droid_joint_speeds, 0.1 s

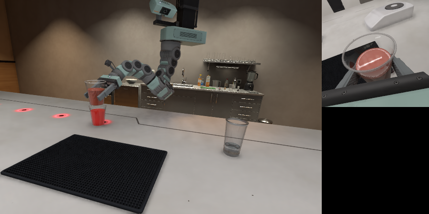R joints -24 10 -28 30 -34 -29 -35, 670 423 1111, 65 57 -50, 66 -75 1, 75. Torso joints 304. Base. Camera 654 1205 1262, -37 -90 -25, -93 36 6

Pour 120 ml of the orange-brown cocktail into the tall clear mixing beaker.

[-0.34, -0.01, -0.02, 0.02, 0.00, -0.02, -0.10, 0.34, 0.000, 0.000, 0.000, 0.00]
